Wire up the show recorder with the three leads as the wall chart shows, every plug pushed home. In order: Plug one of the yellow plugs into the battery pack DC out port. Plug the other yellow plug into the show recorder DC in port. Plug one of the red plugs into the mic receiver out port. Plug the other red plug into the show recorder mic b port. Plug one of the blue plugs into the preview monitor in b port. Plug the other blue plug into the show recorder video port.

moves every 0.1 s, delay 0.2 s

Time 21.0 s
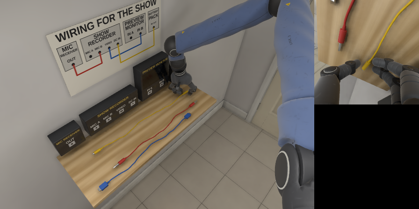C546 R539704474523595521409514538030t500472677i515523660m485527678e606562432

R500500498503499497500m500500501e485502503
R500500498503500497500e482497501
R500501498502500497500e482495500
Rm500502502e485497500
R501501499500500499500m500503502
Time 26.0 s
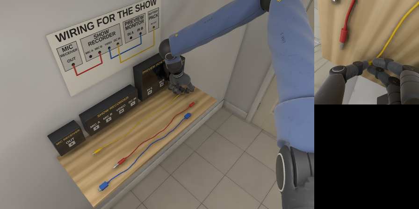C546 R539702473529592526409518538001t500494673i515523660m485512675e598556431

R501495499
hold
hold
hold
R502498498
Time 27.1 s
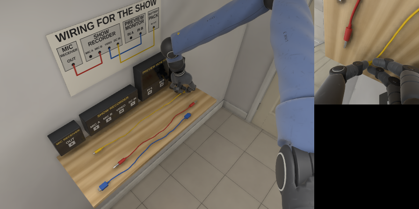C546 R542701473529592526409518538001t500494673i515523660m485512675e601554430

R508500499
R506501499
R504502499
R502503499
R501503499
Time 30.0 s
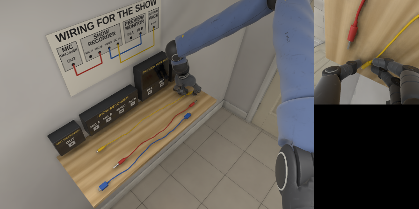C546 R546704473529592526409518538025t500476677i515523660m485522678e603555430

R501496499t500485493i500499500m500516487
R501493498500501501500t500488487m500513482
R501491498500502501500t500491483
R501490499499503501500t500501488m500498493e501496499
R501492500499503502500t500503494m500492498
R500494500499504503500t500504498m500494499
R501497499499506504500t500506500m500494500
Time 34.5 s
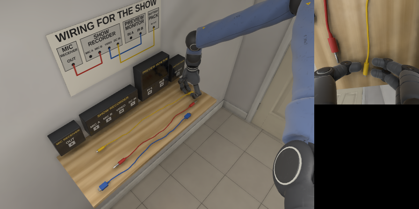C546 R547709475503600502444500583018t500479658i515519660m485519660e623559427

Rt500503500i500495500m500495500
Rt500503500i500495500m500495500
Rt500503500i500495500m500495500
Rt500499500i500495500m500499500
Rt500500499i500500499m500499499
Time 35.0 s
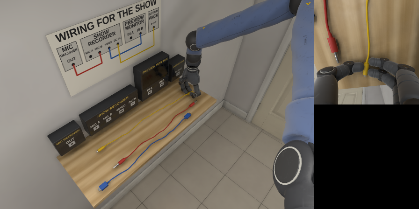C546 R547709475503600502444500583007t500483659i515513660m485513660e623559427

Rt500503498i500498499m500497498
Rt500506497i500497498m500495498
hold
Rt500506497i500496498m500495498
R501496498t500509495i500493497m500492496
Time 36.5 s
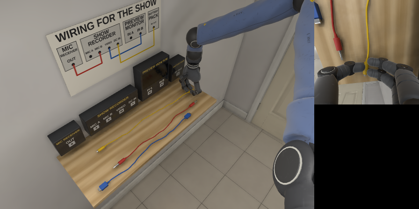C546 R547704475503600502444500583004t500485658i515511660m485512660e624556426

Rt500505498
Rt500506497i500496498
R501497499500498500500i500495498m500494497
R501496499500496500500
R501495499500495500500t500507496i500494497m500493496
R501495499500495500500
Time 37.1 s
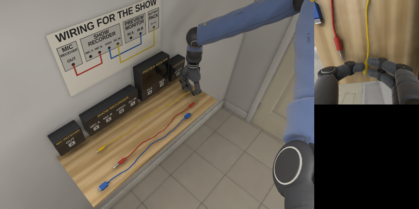C546 R547704475503600502442500582004t500485659i515510660m485512661e624556426

R501495500500494500500t500508495m500492496
R501495500500493500500
R501495500500493500500t500509495i500493496
R501494500500492500500e495497500
R501494500499491500500t500510494m500491495
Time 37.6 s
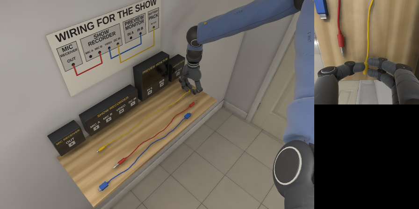C546 R548702475503600502434500575004t500485659i515510660m485512661e624554425

R501494500499491501500
R501494500500490501500t500511493i500492495m500490494
R502493500500489500500
R502493501500488500500
R501493502499487500500
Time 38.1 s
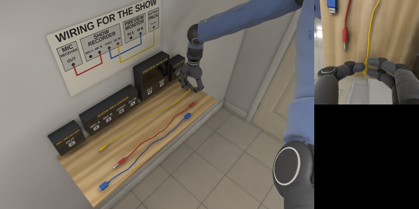C546 R548700476502600502422500562004t500485659i515510660m485512661e622550424

R500493501499486500500
R500493501500485500500
R500492501500484500500
R500492501499484500500
R500492502499483501500
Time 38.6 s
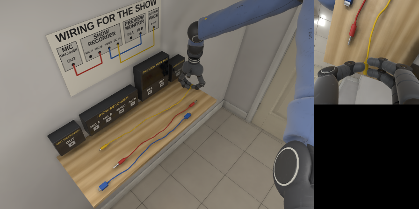C546 R548697477502600501409501540004t500485659i515510660m485512661e620547423

R500492502499483501500e491494499
R500492501500483500500e490494500
R499493501500483500500e491497501
R498493501499482500500e491498501
R498494502499482500500e490498501
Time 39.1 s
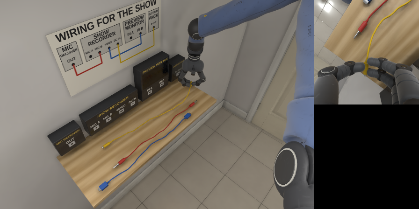C546 R547694479501600501401501510004t500485659i515510660m485512661e617542421

R498494502500483500500e490499502
R497494502500483501500e490499502
R496494503499484501500
R496494504499484500500
R496495505500485500500
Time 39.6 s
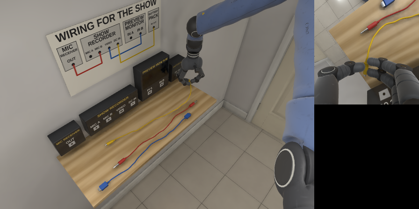C546 R546692480501600500403501477004t500485659i515510660m485512661e612538420

R496495504500486500500
R495495504500486501500
R494496504500487500500
R495496504500488500500
R496497504499489500500
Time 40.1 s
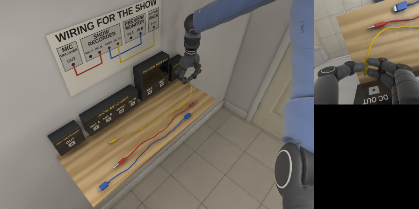C546 R543690483501600499412500452004t500485659i515510660m485512661e607537420

R496496504499490501500
R496496504500491500500
R496496503500492500500
R496497502500493500500
R497498502500493500500
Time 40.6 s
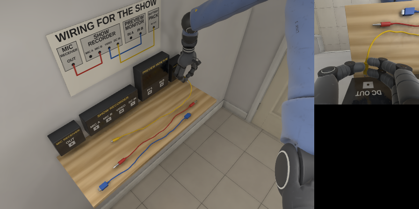C546 R540689486502600498423500436004t500485659i515510660m485512661e602536421

R498497502500494501500e489503503
R498496502500495501500
R498496502501495500500
R498497502501495500500
R499498501500496500500
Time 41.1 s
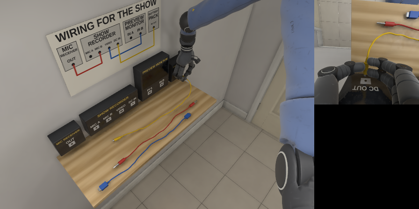C546 R538689488501600498431499428004t500485659i515510660m485512661e598535420

R500499500
hold
hold
hold
hold
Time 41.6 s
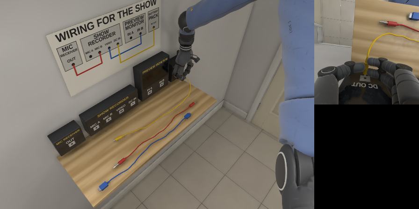C546 R537689489502600498434500425004t500485659i515510660m485512661e597535420

R500497498
R499497498500501500500
R499497498500502500500
R499498499
hold
R500498500
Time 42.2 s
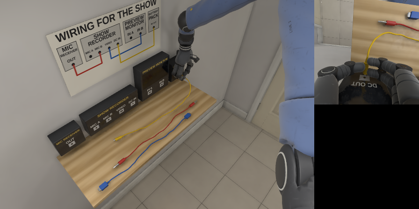C546 R537688489502600498433500426004t500485659i515510660m485512661e597535421

hold
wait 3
R500498499
R499498500
R499498501
R499498501
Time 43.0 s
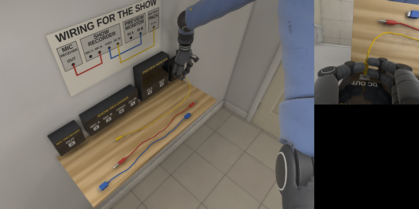C546 R536688489502600498433500426004t500485659i515510660m485512661e597535421

R498498500
R498498500
R498498501
R498498501
hold
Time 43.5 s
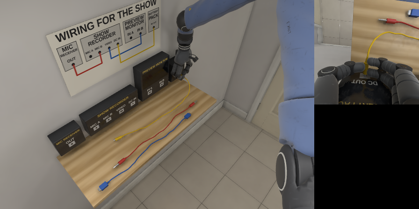C546 R536688490502600498432500426004t500485659i515510660m485512660e596536421

hold
R499498501
R498498501m500490495
R497498501
R497498501
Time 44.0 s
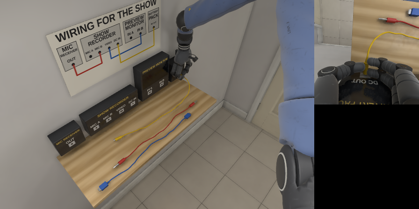C546 R535688490502600498432500426004t500485659i515510660m485512660e595536421

R497497502
R496497502
R496498503
R496498502
R496497502500501500500
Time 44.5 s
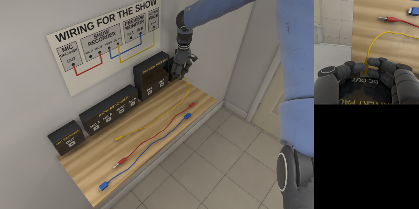C546 R535688491501600498433500426004t500485659i515510660m485512660e595537422

hold
hold
R497497502500500499500
R496497502500499500500
R497497502500499500500
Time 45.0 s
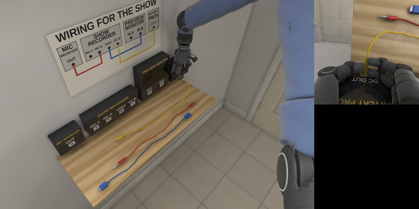C546 R535689491500600499433500426004t500485659i515510660m485512660e597536422

R497497501500499501500
R497497501501499501500
R497497501501498501500
hold
hold
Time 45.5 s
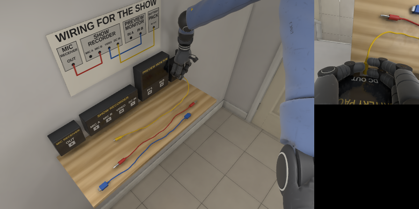C546 R534689491498600501435499424004t500485659i515510660m485511660e598536421

R496497502
R496496502
hold
hold
R496496503
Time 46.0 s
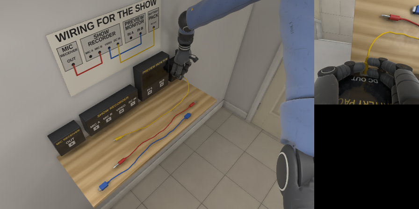C546 R534689491498600501435499424004t500485659i515510660m485511661e598536421

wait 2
R496496502501500500500
R497496501
R498496500500501500500
R499496499
R500496499
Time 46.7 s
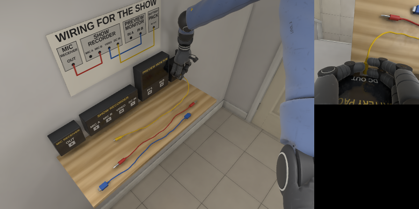C546 R534689491499600501435500424004t500485659i515510660m485511661e598536421

R500496498500501500500
R501496497
R501497496
hold
hold
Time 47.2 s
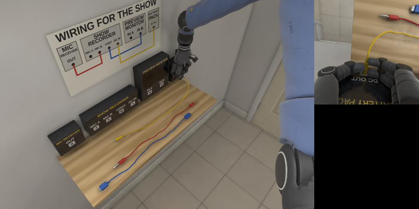C546 R534689491499600500434500425004t500485659i515510660m485511661e598536421

Rt500509495i500494497m500493496
R501498497500500499500t500503498i500498499m500497499
Rt500499500i500501500m500501500
Rt500498500i500502500m500502500
Rt500496500i500504500m500504500
Rt500495500i500505500m500505500
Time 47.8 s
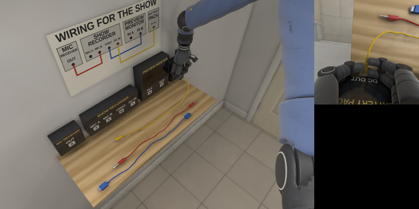C546 R534688491500600500434500425005t500484659i515511660m485511661e598536421

Rt500492500i500511500m500510500
Rt500495499i500509500
hold
Rm500502499
hold
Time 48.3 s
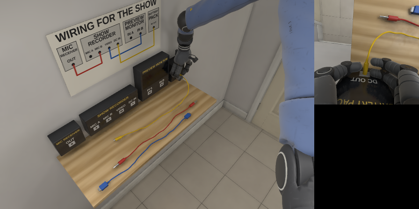C546 R535689491500600500434500425023t500476659i515521660m485521661e598536421

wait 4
R502494498
R503491497
R502490497
R502491497
R502491497
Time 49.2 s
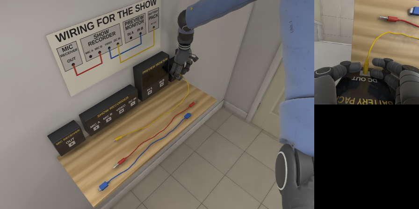C546 R535687490500600500434500425024t500475658i515522660m485522660e599534420

R503491497
R504490496
R504490496
R504490495
R503491493
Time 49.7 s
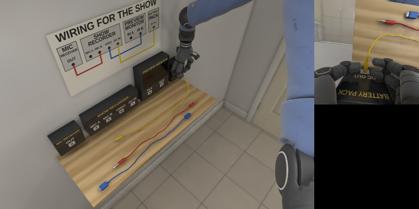C546 R536683489500600500434500425024t500475658i515522660m485522660e600531418

R502491489500501501500
R501491485
R499490481501500502500
R496491476502500502500e508493494
R493492472503501502500
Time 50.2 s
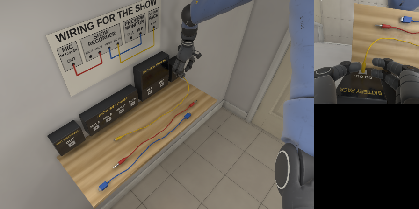C546 R537679484499600501433500426024t500475658i515522660m485522660e605527415

R490493470503501502500
R487494469502500503500
R485495470502500503500
R482497472502501503500
R478499473502501503500e499503503
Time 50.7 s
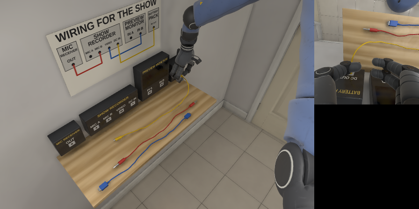C546 R532676470494600506433500426024t500475658i515522660m485522660e611523411

R474500471502501503500e495504504
R470500469503501504500e494506506
R467501465503501504500e492509508
R465502463503501504500e488510509
R463504462503501504500e483511510
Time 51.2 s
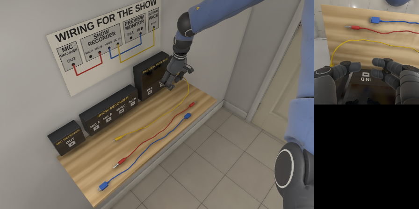C546 R518676455489599511431500428024t500475658i515522660m485522660e608523412

R461506461503500504500e478512512
R461507461503500504500e474513512
R461507462503501504500e471512511
R463508464502501504500e468512510
R465509466502500503500e465511509
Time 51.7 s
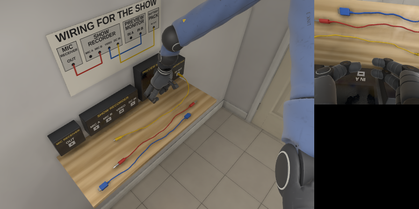C546 R497680435483597517430501429024t500475658i515522660m485522660e594527416

R468509468502500503500e464509506
R470507469e464507503
R473506473501500502500e467507502
R476506476501500502500e469505500
R480507480500500502500e472505499
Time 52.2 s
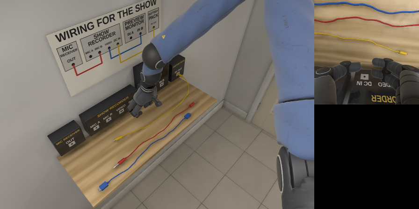C546 R479685419480596521429501429024t500475658i515522660m485522660e574529417

R482507483
R483507486
R484507489
R486507492
R486508494
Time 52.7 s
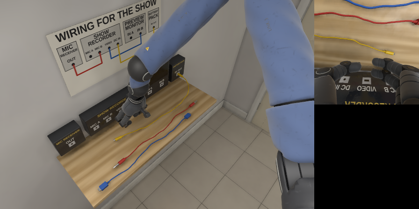C546 R468690410479595522429500430024t500475658i515522660m485522660e559530415

R487509496
R488509496
R489508496
R489507497
R491506498
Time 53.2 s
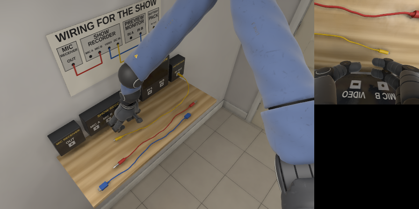C546 R460695408479595521429500430024t500475658i515522660m485522660e549533414

R492506499
R493506499
R493506499
R494505498
R495504498e497513507
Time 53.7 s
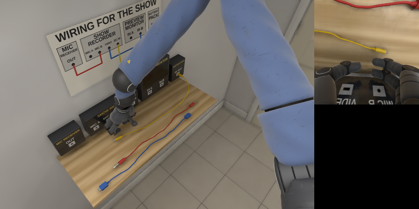C546 R455699408479595521429500430024t500475658i515522660m485522660e543536414

R498502499e501513508
hold
hold
hold
R500500498
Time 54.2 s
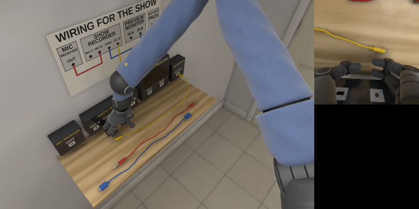C546 R454701408478595521429500430024t500475658i515522660m485522660e542539415

R500502499
R500505500
R499507500
R499508499
R499507499501500501500
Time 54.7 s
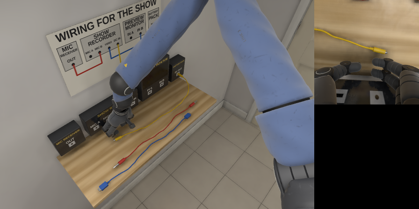C546 R453704408478595521429500430024t500475658i515522660m485522660e540541416

R499505499
R500503499
R502500497
R505499495
R507498493
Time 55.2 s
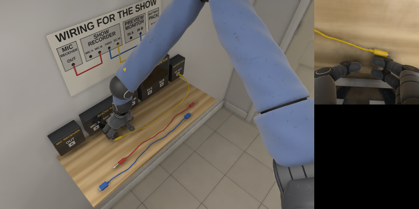C546 R453707408478595522429500430024t500475658i515522660m485522660e539543416

R507498493
R507498492
R507499492
R507499492
R507499492
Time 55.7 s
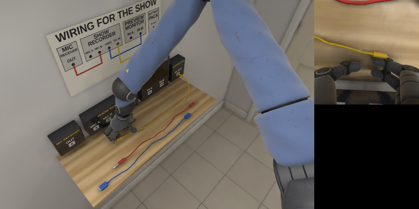C546 R456707405478595522429500429024t500475658i515522660m485522660e540542416

R507499492
R506498493
R504498495
R503499496
R502499497
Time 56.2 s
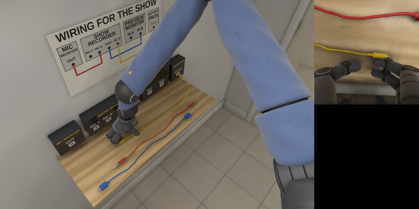C546 R459707402477595522429500430024t500475658i515522660m485522660e540542416

hold
hold
hold
R501496499
R501494499500498499500
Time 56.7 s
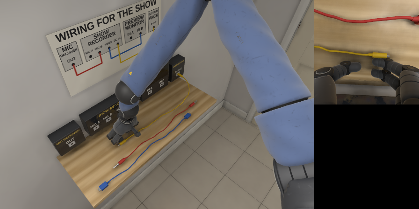C546 R459707401478595522429500430024t500475658i515522660m485522660e540542416

R501494498500497499500
R501493498500497499500
R501493499500497499500
R500492500500497500500
R501492500500496500500
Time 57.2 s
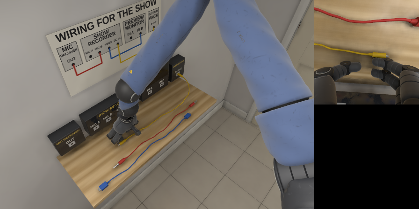C546 R459705401478595521432501427024t500475658i515522660m485522660e542540416

R501492500500495499500
R501492499501494499500
R500493498501494499500
R501495498500493498500
R501496498500492498500
